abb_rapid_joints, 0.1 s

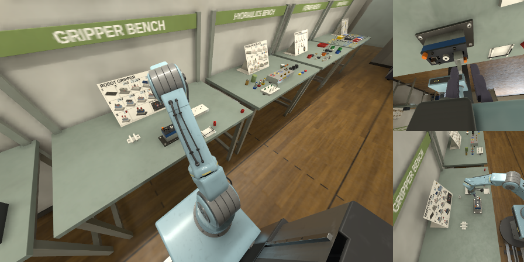R joints 4 41 -17 80 -21 91 -47, 579 -139 161, -28 0 -96, -1 -100 0, 21. Torso joints 458. Base. Camera 1 135 666, 54 -43 -73, -62 -78 0
MoveAbsJ [3.8,41.1,-16.8,80.1,-20.5,90.5,-46.7], vmax, fine, tool0;
g_MoveTo 21.2;
Set_torso [458.2];
Set_base [0.0,0.0,0.0];

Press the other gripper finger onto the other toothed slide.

MoveAbsJ [6.3,46.2,-15.6,70.9,-17.8,88.6,-46.8], vmax, fine, tool0;
g_MoveTo 29.8;
